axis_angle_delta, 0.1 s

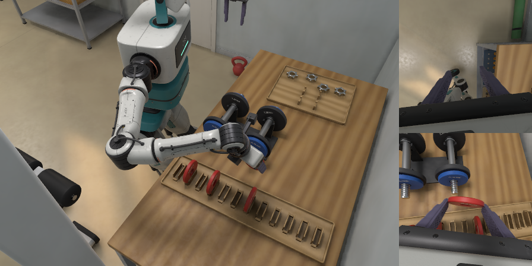R 477 -377 153, 23 41 -88, 87 -50 0, 88. L 270 481 158, 0 0 -100, 98 -17 0, 75. Base. Camera 470 -989 988, -17 63 -76, 97 25 -1

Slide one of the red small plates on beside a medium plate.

right position: -0.9 0.9 -0.3; rotation: 0.00 0.00 1.00 8.5; gripper: 7.8
left position: 0.0 0.0 0.0
base: 0.0 0.0 0.0
